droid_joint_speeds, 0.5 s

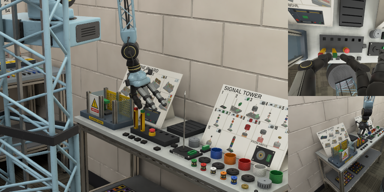R joints -5 67 -4 107 67 -7 48, 663 -26 157, 15 -16 -98, -37 -92 9, 23, tips 0 -25 176, 30 124 157, 0 22 178, -30 125 157. Torso joints 851. Camera -1179 -1018 802, 85 45 -28, 47 -88 0

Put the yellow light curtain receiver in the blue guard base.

[0.06, 0.06, 0.06, -0.04, -0.01, -0.06, -0.03, 1.00, 0.000, 0.015, 0.000, 0.000, 0.000, 0.000, 0.000, -0.013, 0.000, 0.000, 0.000, 0.000, 0.000]
